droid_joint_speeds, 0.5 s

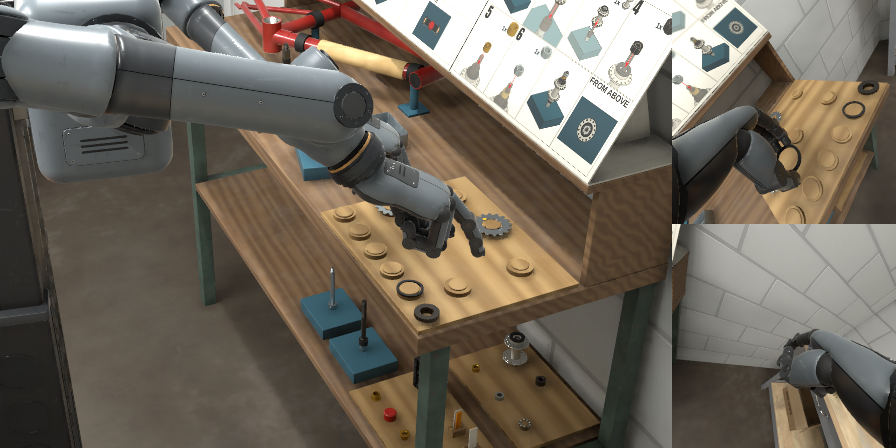R joints 64 147 -75 140 -96 36 -134, 378 -388 364, 9 -3 -100, 94 -34 9, 0, tips 35 77 95, 30 110 121, 6 40 65, -13 38 60. L joints 20 63 -61 124 12 -55 64, 472 148 115, 0 0 -100, -97 26 0, 38, tips 16 -15 124, 26 -70 125, 6 -69 125, -13 -41 60. Torso joints 795. Base. Camera 53 -1368 1094, 19 81 -56, 97 -22 0

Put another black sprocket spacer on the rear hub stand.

[0.00, 0.00, 0.00, 0.00, 0.00, 0.00, 0.00, 1.00, 0.000, 0.000, 0.000, 0.000, 0.000, 0.000, 0.000, 0.000, 0.000, 0.000, 0.000, 0.000, -0.13, 0.44, 0.19, 0.15, 0.24, 0.26, -0.06, 0.77, 0.000, 0.000, 0.000, 0.000, 0.000, 0.000, 0.000, 0.000, 0.000, 0.000, 0.000, 0.000, -0.001, 0.000, 0.000, 0.000]
